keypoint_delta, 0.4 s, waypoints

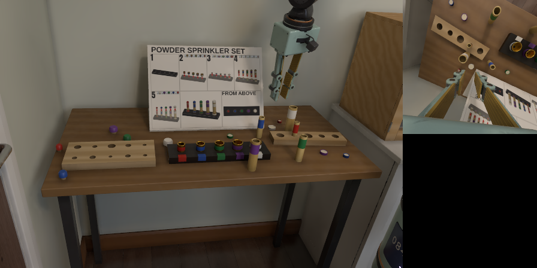R 300 414 1080, 0 98 18, -89 8 -45, 31. Base. Camera 1368, 3 48 87, 100 -6 0

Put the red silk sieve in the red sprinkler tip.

R529495570495506474504500459 B500500500
